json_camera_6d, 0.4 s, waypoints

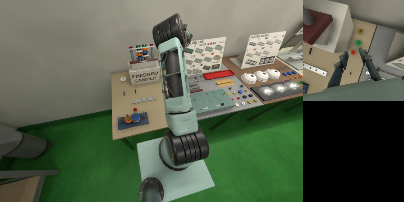R 129 -296 868, -26 33 91, 70 -58 41, 42. Base. Camera 704, 0 -56 -83
{"arm": {"position": [0.129, -0.296, 0.868], "rotation": [-0.660, -0.747, 0.077, 0.703, -0.579, 0.413], "gripper": 0.042}, "base": [0.000, 0.000, 0.000]}

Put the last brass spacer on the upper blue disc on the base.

{"arm": {"position": [0.099, -0.363, 0.999], "rotation": [-0.497, -0.864, 0.079, 0.837, -0.453, 0.307], "gripper": 0.042}, "base": [0.000, 0.000, 0.000]}
